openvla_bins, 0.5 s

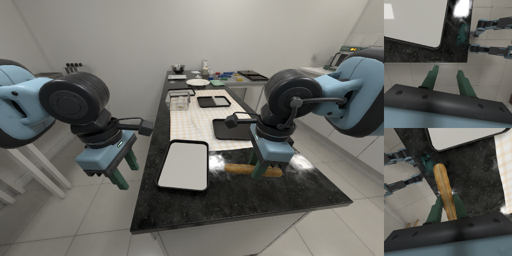R 169 109 344, 0 82 58, 12 -57 81, 27. L -161 120 326, 10 82 57, -11 57 -81, 45. Base. Head 0 35. Camera 407, 0 -82 -57

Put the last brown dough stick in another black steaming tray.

128 128 128 128 128 128 60 128 128 128 128 128 128 104 152 128 128 128 128
